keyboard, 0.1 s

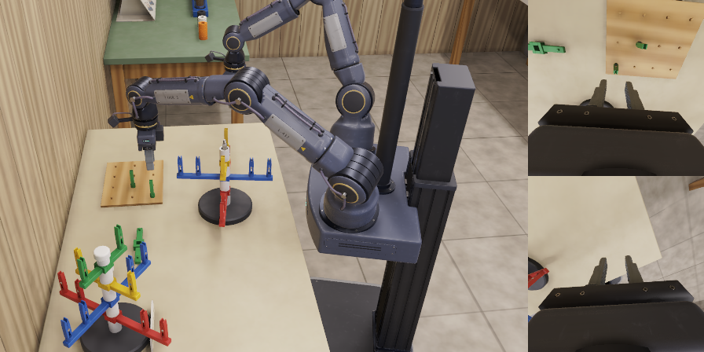R -71 919 1691, 0 100 0, 28 0 96, 33. L -297 937 1352, 1 100 0, -12 0 99, 33. Base. Camera 1071, 2 59 81, 100 -3 0

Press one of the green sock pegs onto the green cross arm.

L> a1 f10
